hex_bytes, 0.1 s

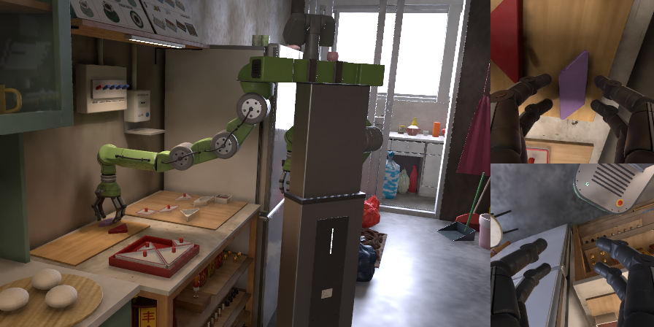R 235 507 1931, 0 100 0, -59 0 -81, 60, tips 18 -38 147, 18 37 147, -18 37 147, -18 -38 147. L -519 582 1648, 0 100 0, -97 0 23, 52, tips 18 34 146, 18 -33 147, -18 -34 146, -18 34 147. Base. Camera 616, 1 20 98, 100 -5 0

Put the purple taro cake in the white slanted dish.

80080080080080080085E8008008008008008008008008008008008007FF801828800800800967800800800800800800800800800800800800800800800
